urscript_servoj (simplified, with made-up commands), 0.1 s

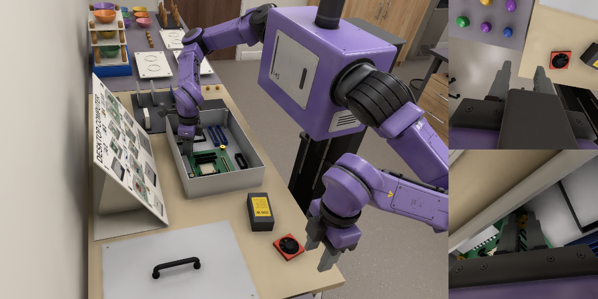R joints 51 49 101 122 -88 -105 -47, 370 -139 30, 0 0 -100, -49 -87 0, 16. L joints 138 130 51 140 -50 -146 71, 280 420 170, 0 0 -100, -7 -100 0, 40. Torso joints 785. Base. Camera 652 685 740, -35 -70 -62, -92 39 8
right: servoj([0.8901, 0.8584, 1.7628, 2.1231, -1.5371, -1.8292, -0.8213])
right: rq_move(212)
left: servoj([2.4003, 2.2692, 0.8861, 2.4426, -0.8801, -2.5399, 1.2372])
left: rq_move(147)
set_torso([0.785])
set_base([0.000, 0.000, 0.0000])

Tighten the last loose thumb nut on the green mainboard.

right: servoj([0.8956, 0.8619, 1.7578, 2.1246, -1.5385, -1.8235, -0.1777])
right: rq_move(255)
left: servoj([2.3993, 2.2677, 0.8873, 2.4439, -0.8786, -2.5396, 1.2394])
set_base([0.000, 0.000, -0.0003])
